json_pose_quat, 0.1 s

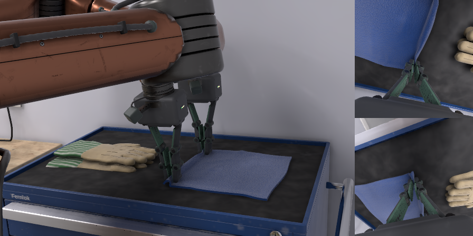R 538 196 983, 13 7 -99, -69 72 -4, 6. L 676 321 982, 3 -3 -100, -69 72 -4, 4. Camera 219 -660 1345, 35 90 -26, 92 -38 -5
{"right": {"position": [0.538, 0.196, 0.983], "rotation": [0.073, -0.372, 0.925, 0.009], "gripper": 0.006}, "left": {"position": [0.676, 0.321, 0.982], "rotation": [0.009, -0.374, 0.927, -0.018], "gripper": 0.004}}

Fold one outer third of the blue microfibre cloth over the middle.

{"right": {"position": [0.539, 0.194, 0.980], "rotation": [0.071, -0.373, 0.925, 0.008], "gripper": 0.007}, "left": {"position": [0.676, 0.322, 0.979], "rotation": [0.006, -0.373, 0.928, -0.017]}}
